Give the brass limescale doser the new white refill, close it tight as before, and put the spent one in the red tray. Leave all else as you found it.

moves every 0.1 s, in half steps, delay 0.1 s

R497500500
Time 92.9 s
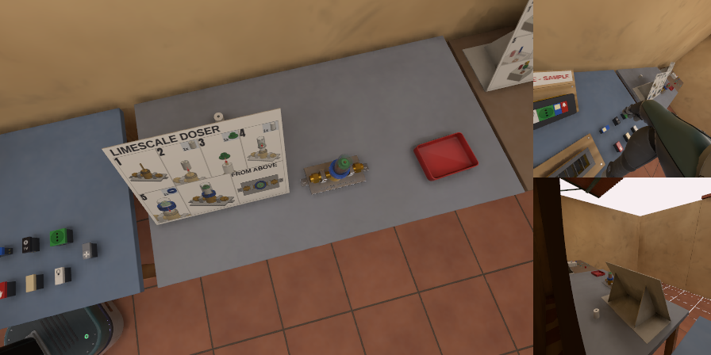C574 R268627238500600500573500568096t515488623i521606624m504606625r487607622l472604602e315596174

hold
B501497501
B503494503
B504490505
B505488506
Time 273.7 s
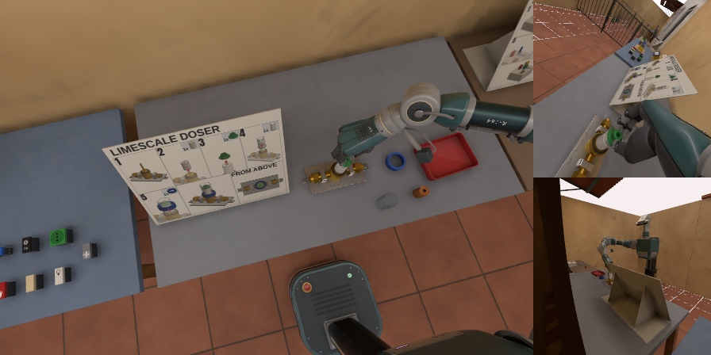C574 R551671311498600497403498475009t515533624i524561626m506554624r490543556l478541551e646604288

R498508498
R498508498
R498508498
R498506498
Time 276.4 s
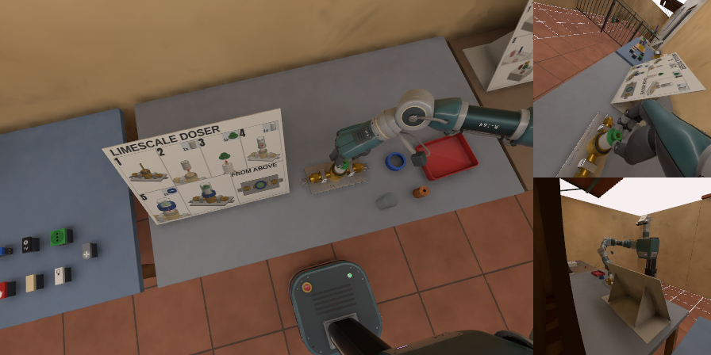C574 R550676311498600497403497475011t515531624i524561626m506554624r490543556l478541551e645606289

Rt500495500i500507500m500508500r500499501l500499501
Rt500491500i500510500m500513501r500499502l501498503
Rt500490500i500505500m500514501r500500505l500498505
Rt500493500m500511501r500499504
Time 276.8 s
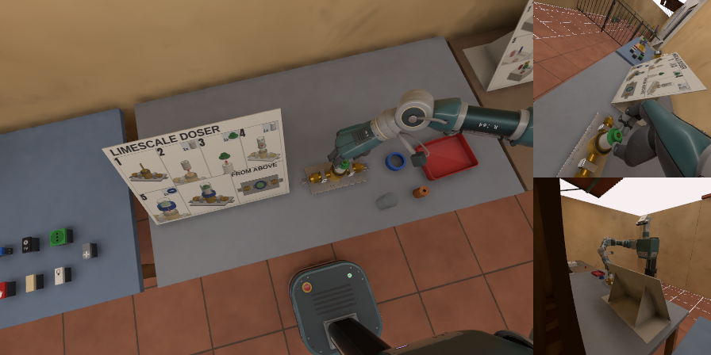C574 R550676311498600497403497475027t515525624i524569625m506564624r490542557l479540553e645606289

R498498498t500499500m500505501r500499507l500500502
R498490498t500502500m500500501l501500502
R498480498t501500500i500504500m500501500r500499503
R498468498502500498500t500499500r500500502l500500502
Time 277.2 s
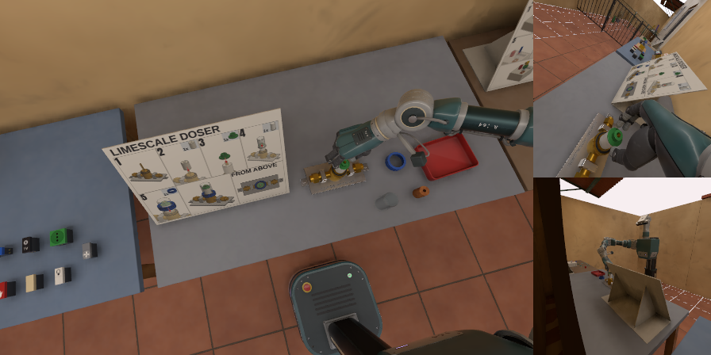C574 R550676311498600497403498475034t515522624i524569625m506572626r490541564l478539556e645606289

R499460496505500497500r500500501l500500502
R499470496505500497500
hold
hold
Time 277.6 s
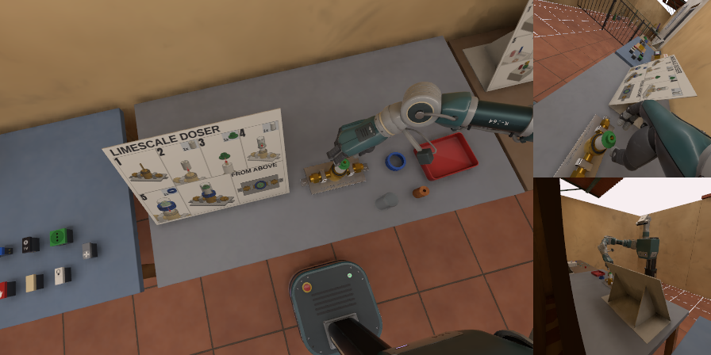C574 R551669311500600500403500475037t515521624i524573626m506573625r490540566l478539559e646601288

hold
R512500486t500498500i500501500m500502500
R531498472t500497500i500502500m500503500e535490483
R553500460t500495500i500504500m500504500
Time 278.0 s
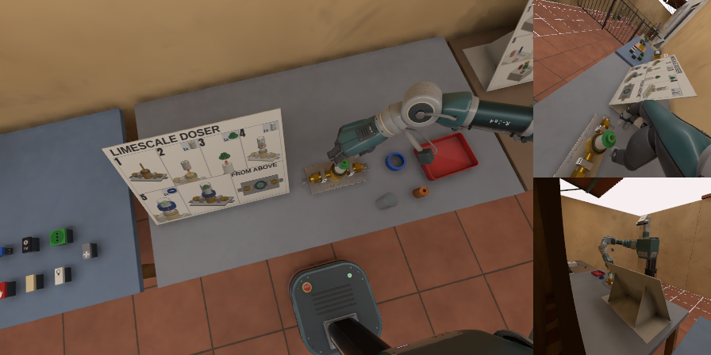C574 R551669310500600500403500475038t515520624i524574626m506573625r490540566l479539559e647601287

R569502450t500498500i500502500m500502500
R573512445t500495500i500505500m500504500
R571518446t500498500i500502500m500502500
R569524446t500495500i500505500m500505500
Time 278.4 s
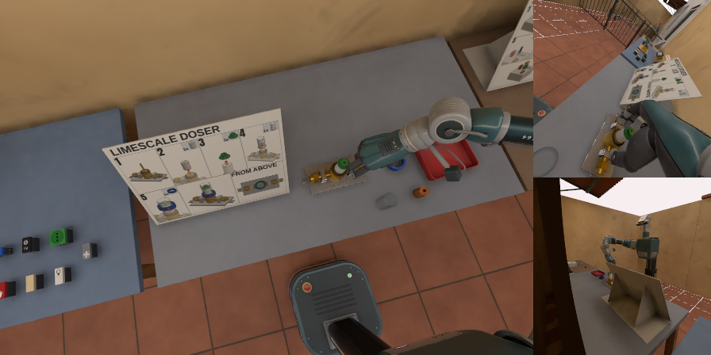C574 R567671299499600500403499475048t515515624i524579626m507578625r490540566l479539559e664601278

R567524446t500498500i500502500m500502500
R563528449t500495500i500505500m500505500
R555532458t500498500i500502500m500502500
R541542472t500496500i500503500m500504500
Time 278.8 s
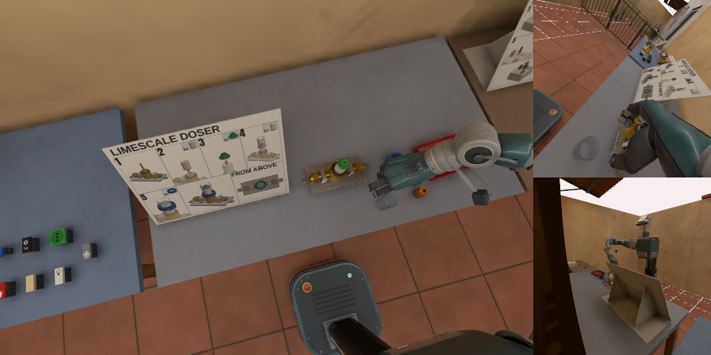C574 R581676289499600500403500476057t515511624i524583626m507583625r490540566l479539559e677605267

R523548483m500502500
R509546491
R503538496t501500500
R498534498
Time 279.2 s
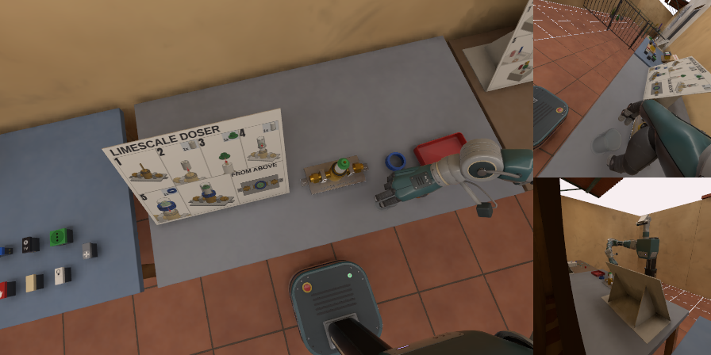C574 R585685286500600500403500475062t514508624i524585626m507585625r490540566l479539559e678608266

R496532499
R496526499
R498518498
hold
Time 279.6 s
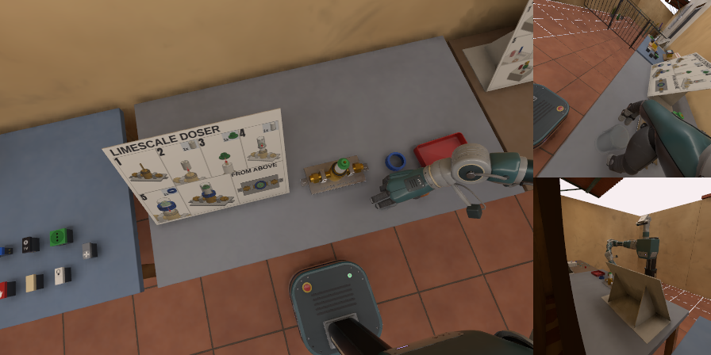C574 R585691286500600500403500475061t515509624i524585626m507585625r490540566l479539559e677611268

hold
R498500498
R498500498
Rt500503500i500498500m500497500
Rt500505500i500495500m500495500
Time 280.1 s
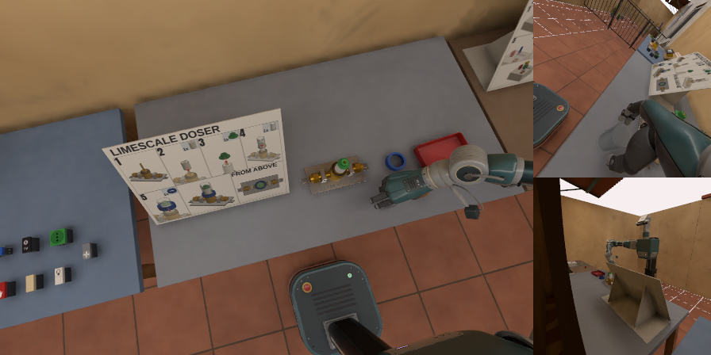C574 R585693286500600500403500475060t515509624i524584626m507585625r490540566l479539559e677611268

Rt500505500m500495500
Rt500502500i500499500m500499500
Rt500509499i499496499m500496499r500500498l500500499
Rt500501500i500499500m500499500r500499500l500500501
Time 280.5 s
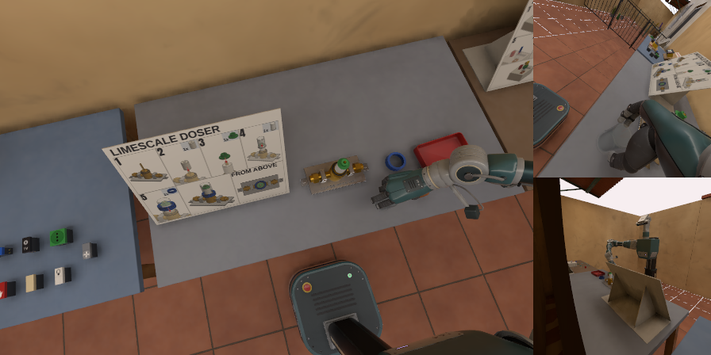C574 R585693286500600500403500475050t515515624i524580625m507580625r490540566l478539559e677611268

Rt500507500i500495500m500495500r500500499l500500499
Rt501513498i500491499m500492499r500500497l501501498
Rt501523495i499487498m499488497
Rt501521495i499488498m499489497r500500497l501501497
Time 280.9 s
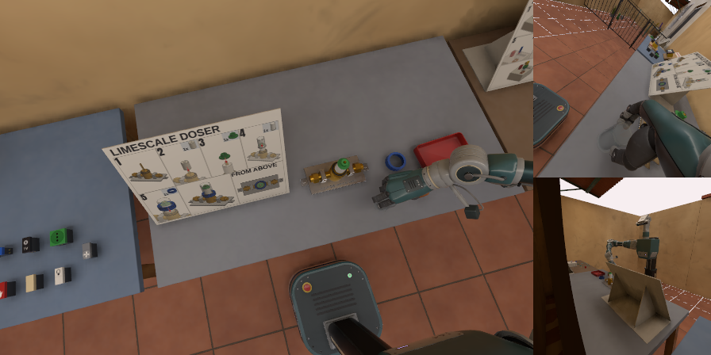C574 R585693286500600500403500475037t516522624i524574625m507574625r490540563l479540557e677611268

Rt501521495i499487498m500488497r500500497
R499492496l500500498
R499486496t502522494r500500497l500500498e503490496
R498474498l500500498
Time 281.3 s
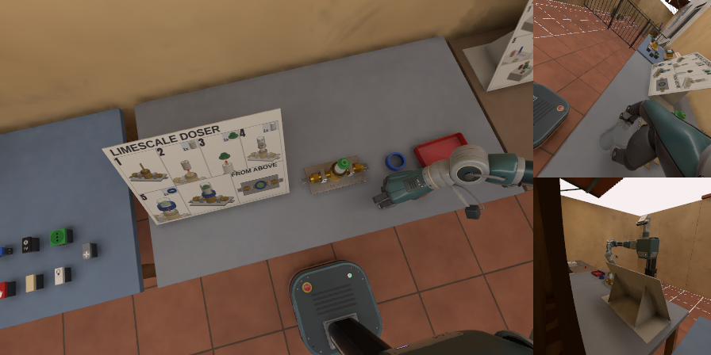C574 R585691286500600500403500475035t515522624i524573625m507573625r490540560l479540554e677610267

R498468498
R499476496r500501498l500501498
hold
hold
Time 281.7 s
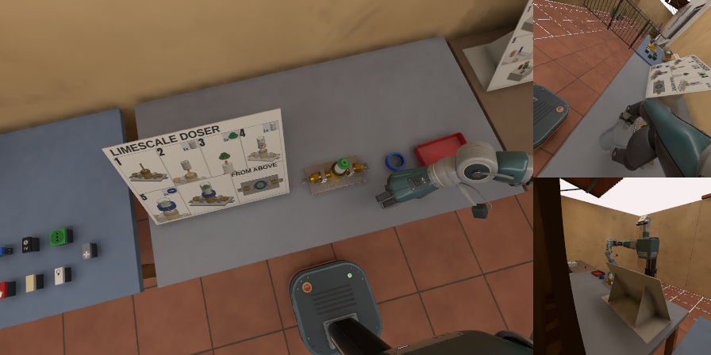C574 R585687286500600500403500475035t515522624i524573625m507573625r490541557l478541552e678609266

Rm499489497r499501499l500501499
R498496498
R496484499
R491466503t503522494r500502499
R489444506
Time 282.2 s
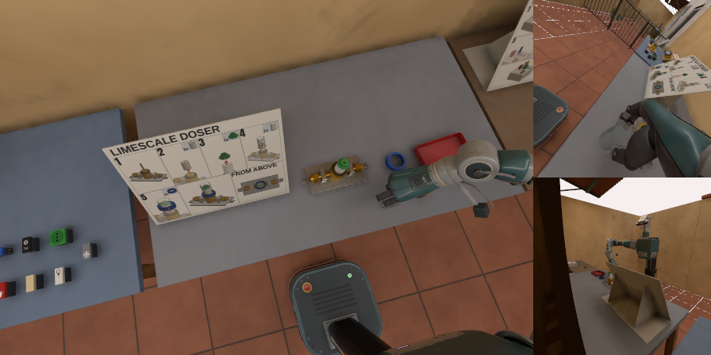C574 R585684287500600500403500475035t515522624i524573625m506573625r490542556l478542551e678608266

R485428508
R476426512
R467434519
R455446527
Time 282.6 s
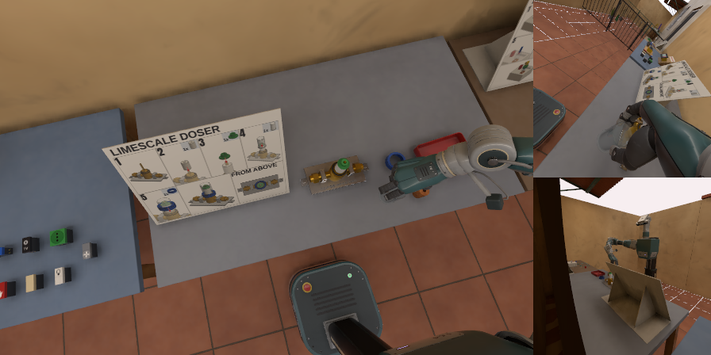C574 R581671289500600500403500475035t516522624i524573625m506572625r490543556l478542551e677604267

R444452534
R440454535e447468538
R440456535
R444462534
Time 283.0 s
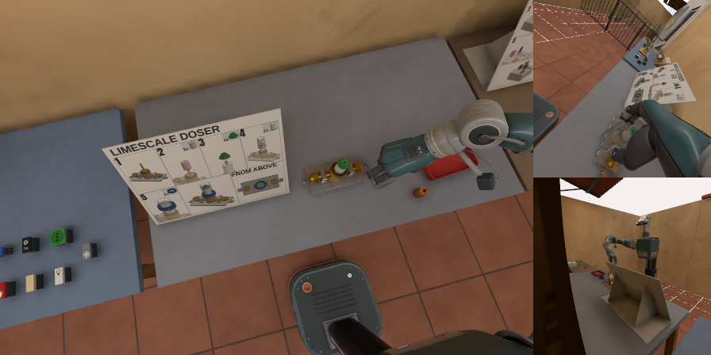C574 R570661297500600500403500475035t516522624i524573625m506572625r490543556l478542551e668598274

R446472532
R453486531
R455498527
R459504526
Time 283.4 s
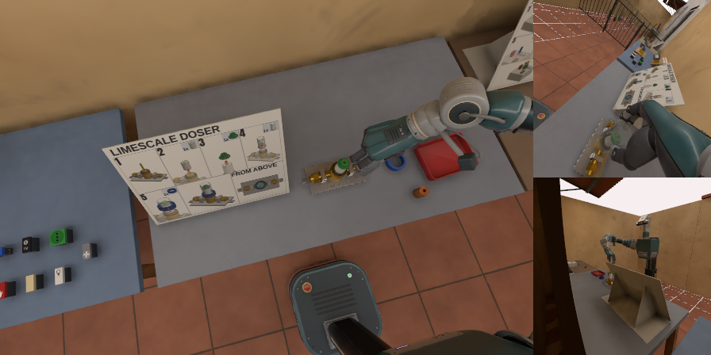C574 R559656305500600499403500475035t516522624i524573625m506572625r490543556l478542551e655594282

R460504524
R467504519
R474502510t501522494i498488497m500490497
R485502504
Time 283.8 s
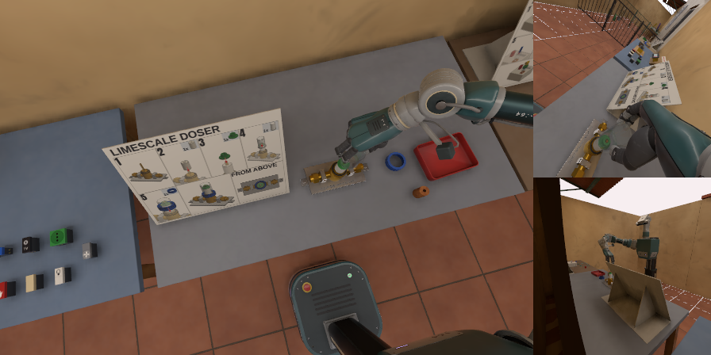C574 R552657309500600500403500475035t516522624i524573625m506572625r490543556l478542551e648595286

R494500499
hold
hold
R498504500
R498510502
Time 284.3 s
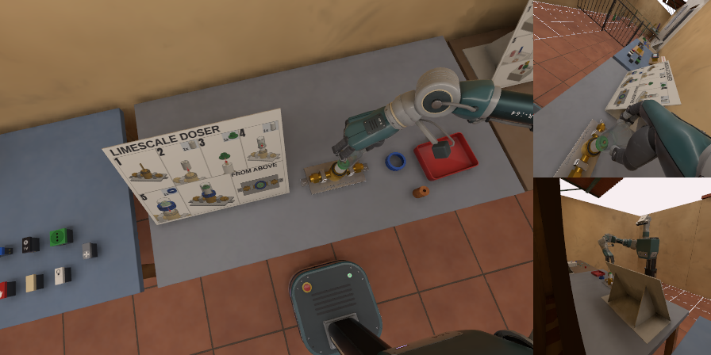C574 R551657310500600500403500475035t516522624i524573625m506572625r490543556l478542551e647595286

R498514500
R498516498
R498516498
R498514498
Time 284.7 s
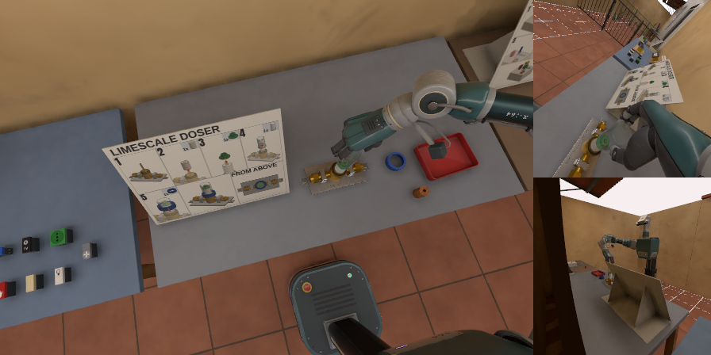C574 R551661310500600500403500475035t516522624i524573625m506572625r490543556l478542551e646597287

R498512498
R498512498
R500510498
R500508498
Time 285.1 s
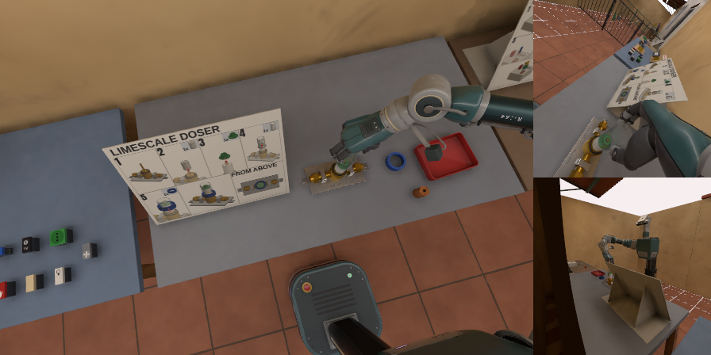C574 R551664310500600500403500475035t516522624i524573625m506572625r490543556l478542551e646598287

R498508498
R499510496
R499514496
R499518496
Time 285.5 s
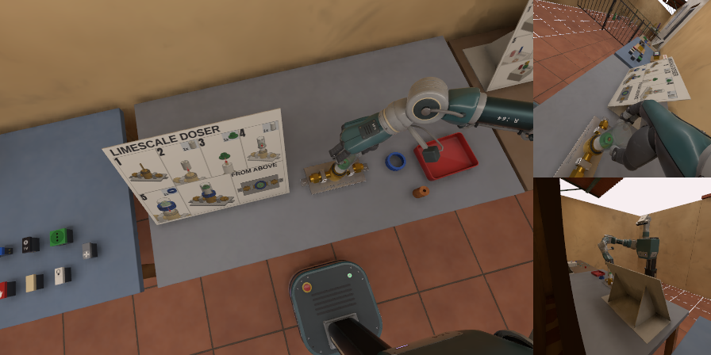C574 R551665310500600500403500475035t516522624i524573625m506572625r490543556l478542551e646599287

R498520498
R498520498
R498518498
R498516498
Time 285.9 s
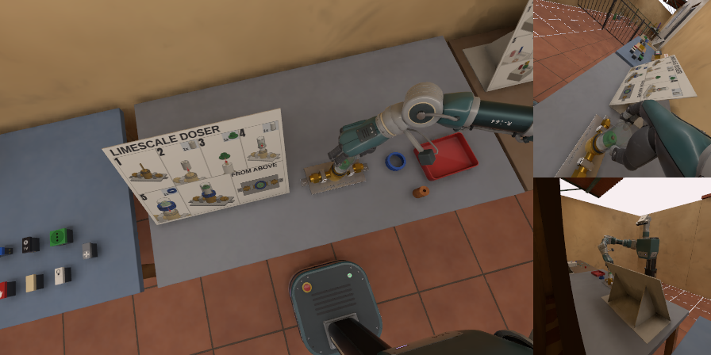C574 R551670310500600500403500475035t516522624i524573625m506572625r490543556l478542551e646601288

R498514498
R498512498
Rt500522494
hold
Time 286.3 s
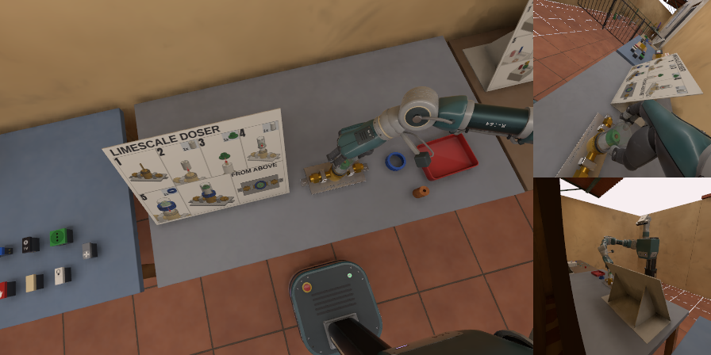C574 R551673310500600500403500475035t516522624i524573625m506572625r490543556l478542551e646602288

hold
R499502496
R499508494
R499510494
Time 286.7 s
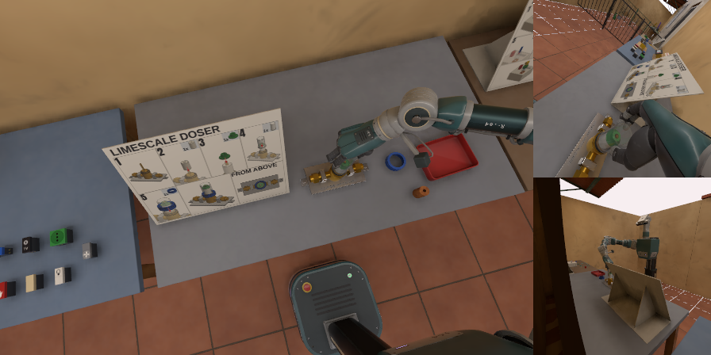C574 R551673310500600500403500475035t514522624i524573625m506573625r490543556l478542551e646602288

R499508496
R498508498
R498508498
R498508498t503522494
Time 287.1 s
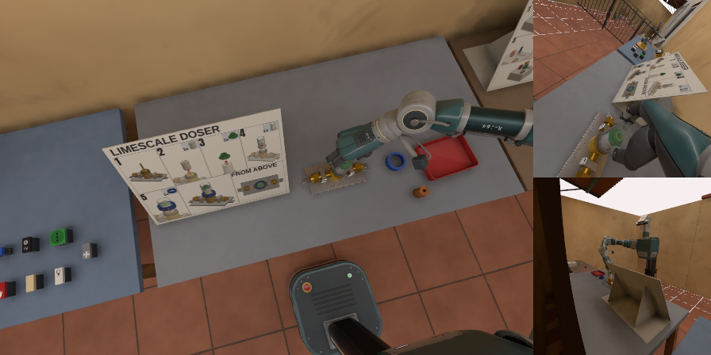C574 R551676310500600500403500475035t514522624i524573625m506573625r490543556l478542551e645604288

R498506498
R498504498
R498504498
R498506498
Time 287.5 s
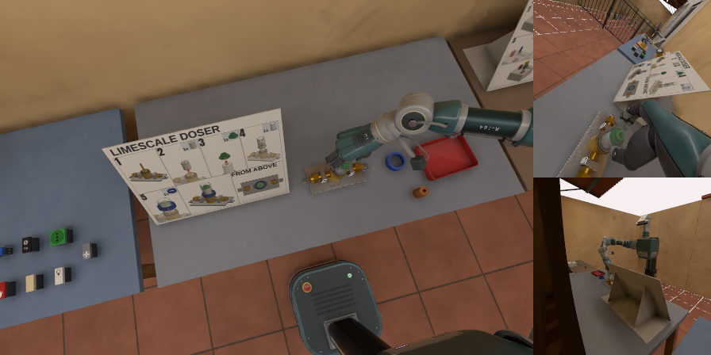C574 R551677310500600500403500475035t515522624i524573625m506573625r490543556l478542551e645604288

R498506498
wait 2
R498504498
R500502498t501517496i499491498m500493498
Rt500506499i500497500m500497500
Rt500499500i500501500m500501500
Rt500499500i500501500m500501500
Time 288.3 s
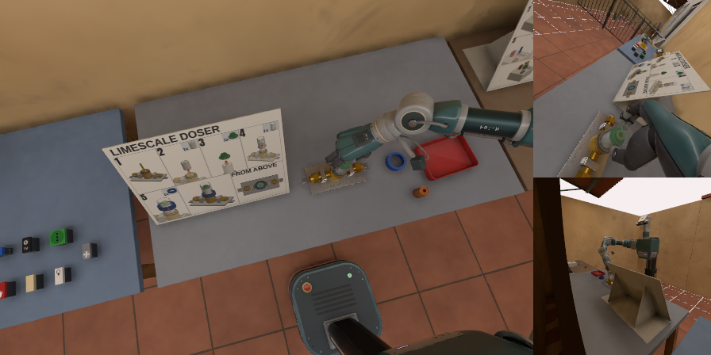C574 R551677310500600500403500475037t515521624i524573625m506573625r490543556l478542551e645604288

Rt500499500i500502500m500502500
Rt500498500i500502500m500502500
Rt500493500i500505500m500506500r500499501l500499501
Rt500493500i500507500m500506500r500499502l500500503
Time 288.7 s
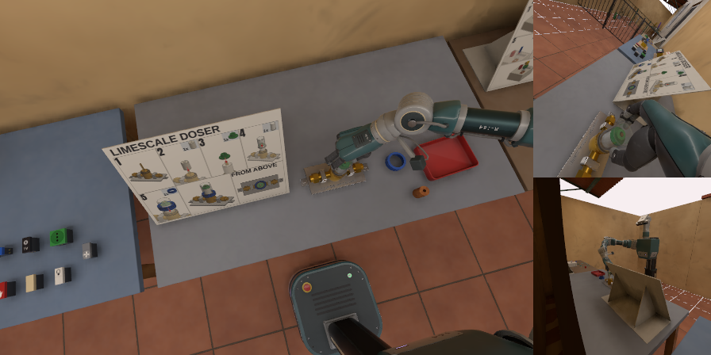C574 R551677310500600500403500475042t515519624i524576625m506576625r490543556l478542551e645604288

Ri500504500r500498506l500499504
Rr500499504l501498506
R498496498t500498500i500501500m500502500r500499506
R498486498r500499505l500500502
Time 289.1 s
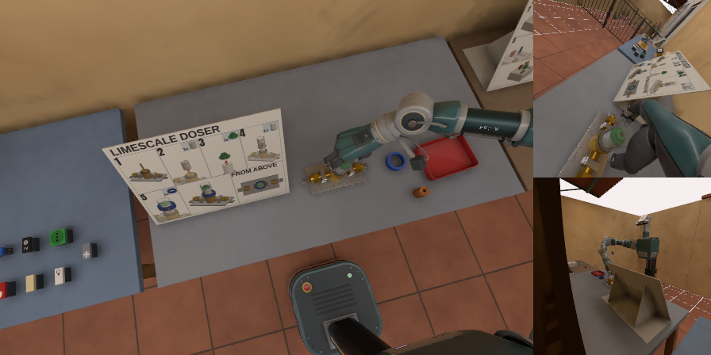C574 R551677310500600500403500475053t515513624i524581625m506581625r490541561l478540557e645604288

R498474498t500498500i500502500m500502500r500499503l500500502
R499454496t500497500i500503500m500502500r500500502
R499442496
R498456498l501499501
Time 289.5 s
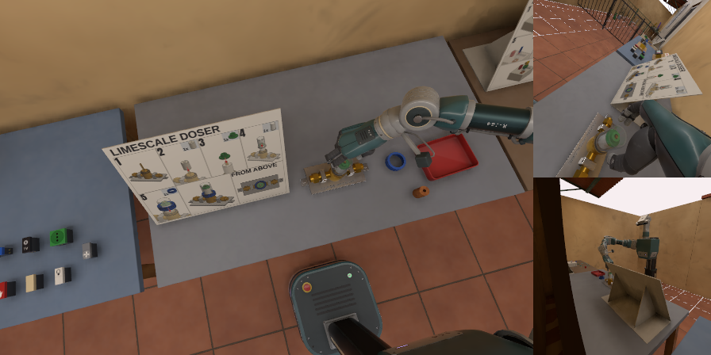C574 R551669310500600500403500475059t515510624i524584625m506584625r490540566l478540559e646600287

hold
hold
hold
R516500500496502499500t500499500m500501500
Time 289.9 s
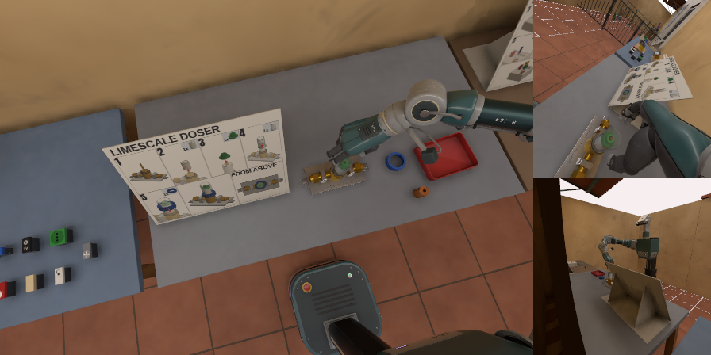C574 R551667310500600500403500475060t515509624i524585625m506584625r490540566l479539560e646600287

R538500506492502499500t500498500i500502500m500503500
R564498516488504496500
R582498521486504496500t500498500i500502500
R588502520483504495500t500498500i500502500m500502500
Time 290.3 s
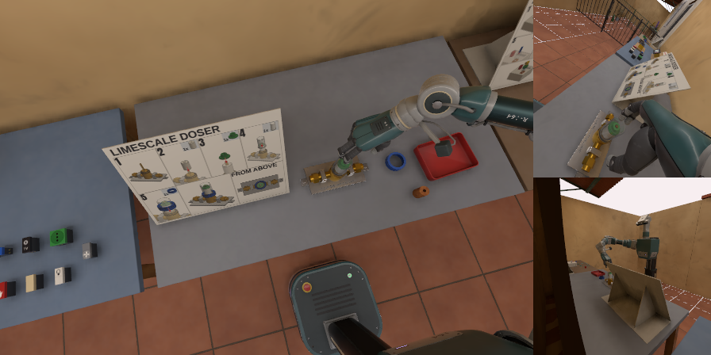C574 R561667313501600494403500478064t515508624i524586625m506587625r490540566l479539560e651601285

R587512516479506495500t500498500
R580528517477508494500t500497500i500503500m500502500
R576542518475508494500m500502500
R574548518473508494500t500497500i500503500m500503500e504528501
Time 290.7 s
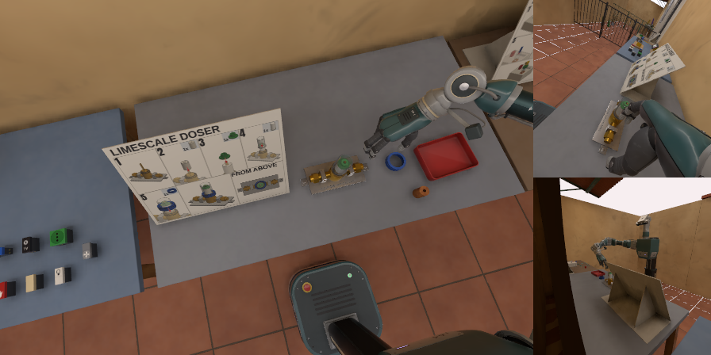C574 R579671316503598478402499482069t515505624i524589625m506589625r490540566l479539560e660606281

R572550517472508496500e500528502
R561552514478506497500t500498500i500502500m500502500
R547556509483504495500
R534560505488504496500
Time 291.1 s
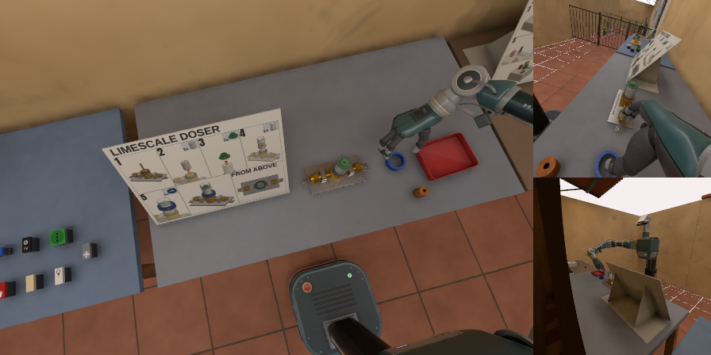C574 R594681319504592461401499487074t515502624i524592625m507591625r490540566l479539560e660612281

R524562504492502497500
R520558503496502499500
R514552502496502499500
R508540499
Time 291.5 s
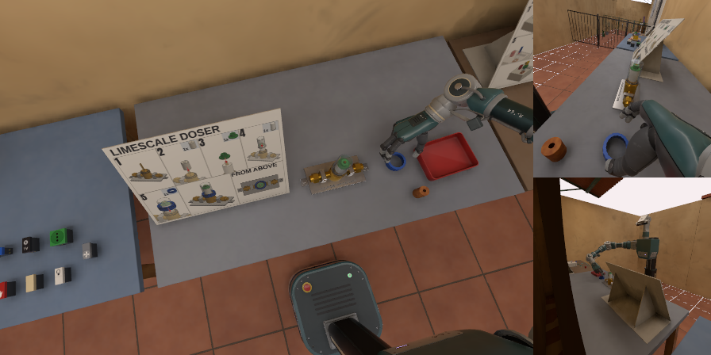C574 R599694320504589455401499489075t515502624i524592625m507592625r490540566l479539560e658619283

R502530498
R498524498
R496522497
R496518497
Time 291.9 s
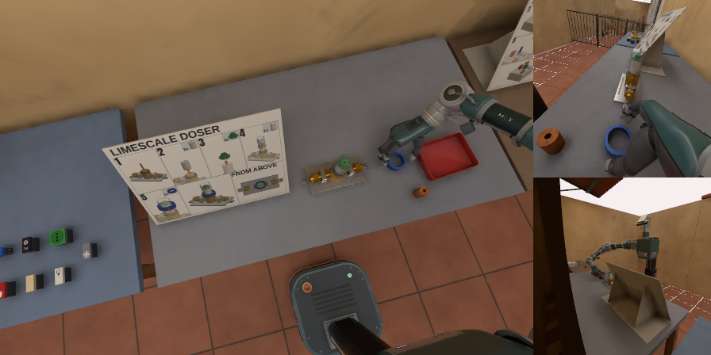C574 R600701320504589454401500490075t515502624i524592625m507592625r490540566l479539560e656623284

R498514500
hold
hold
hold
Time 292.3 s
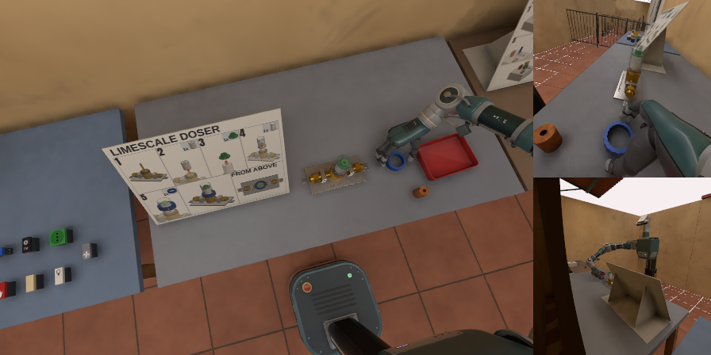C574 R600703321504589454401500490075t515502624i524592625m507592625r490540566l479539560e655625284

R501500496t500505500i500495500m500495500
R503500496t500508500i499496500m500496500r500500499l500500499
Rt500502500i500498500m500498500r499500500l500501500
Rt500505500i500495500m500495500r500500501l500501500
R498500498t500509500i500489500m500489500r500500501l500500501
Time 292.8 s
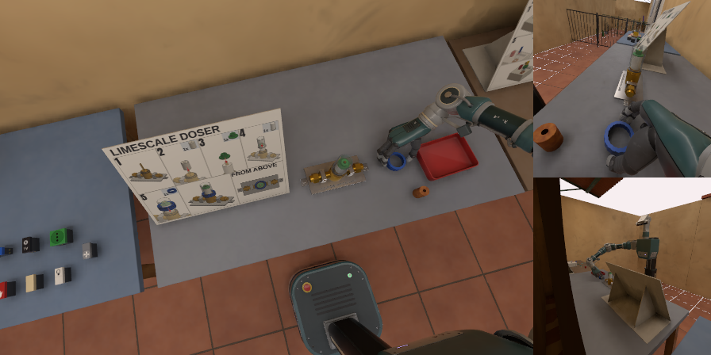C574 R600703321504589455401500490065t515507624i524587625m507588625r490540566l479540560e655625284

Rt500512500i500488500m500488500l500499500
Rt500511500i500488500m500488500
Rt501506500i500498500m499498500r500500499
Rt502519497i499493499m499494498r500500497l501501498
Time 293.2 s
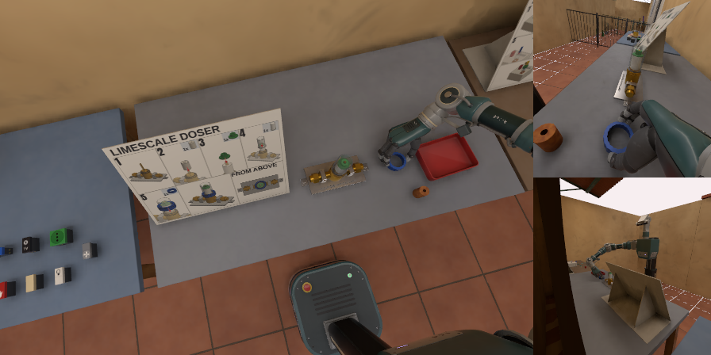C574 R600703321504589455401499490052t515512625i524578626m507579626r490540567l478539560e655625284

Rt503532493i498488498m499489497l501500497
Rt502532492i498485497m499487496r500500497l501501497
Rt502533492i498482497m499483496r500500497l501500497
R500494498i498481497r500500497
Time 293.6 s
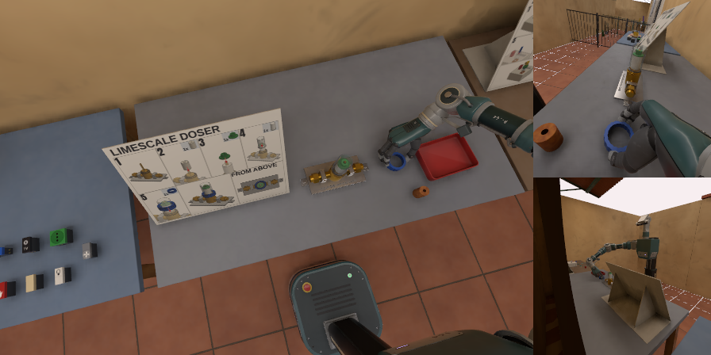C574 R600703321504589454401499490050t515515624i524580626m506580625r490540562l479540556e655625284

R501486496t503532492r500500497l500500498
R499474496m500484496r500500497l500500498
R499466496
R499474496r500501497l500501498
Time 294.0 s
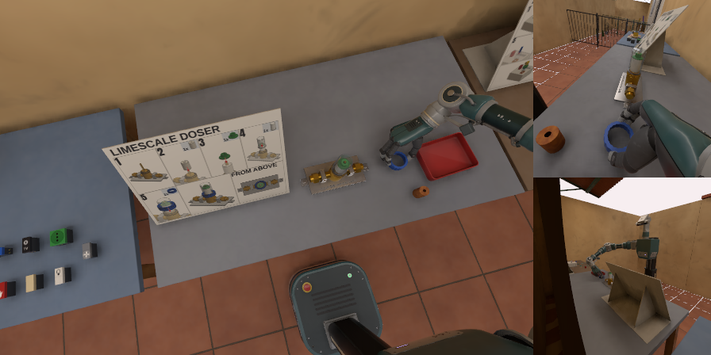C574 R600700320504589455401500490049t515514624i523579626m506579625r490540559l479540554e656624284

R499488496
hold
Rr500501499l500501499
R496496497
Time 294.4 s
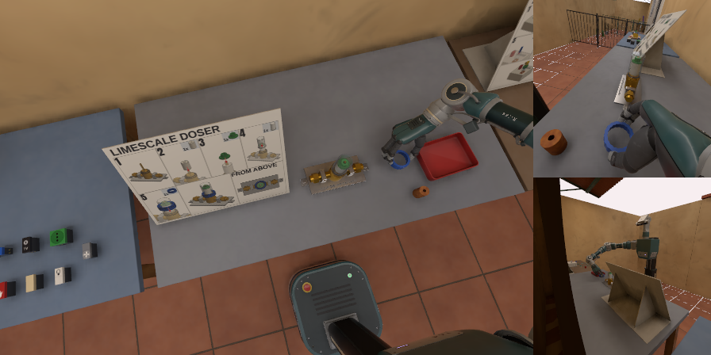C574 R600698320505589454401500490049t515514625i523579626m506579625r490541557l478541552e657622283

R494484497502496500500
R488466496502492500500t502533491m500485496r499501499
R483444493502488500500
R475430490502484500500
